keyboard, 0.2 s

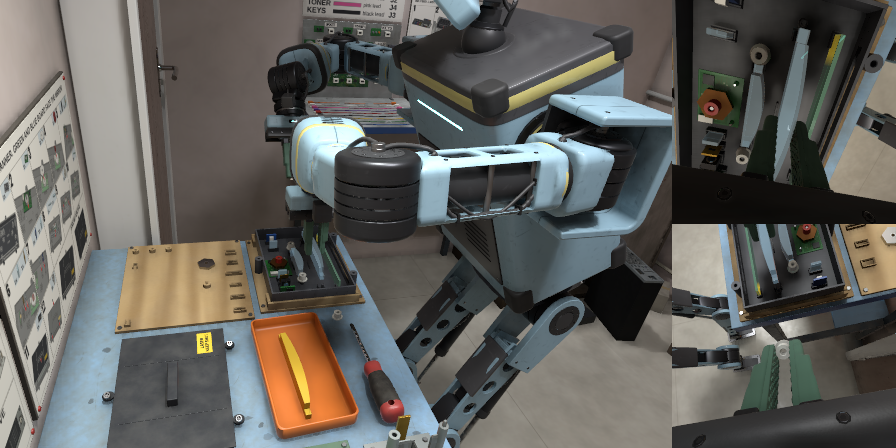R -53 429 996, 14 82 -56, -96 -1 -26, 12. L 4 496 803, 1 100 0, 96 -1 27, 14. Base. Camera 1399, 4 48 88, 100 -9 0

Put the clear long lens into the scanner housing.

R> x12 L> f12 s1 x14
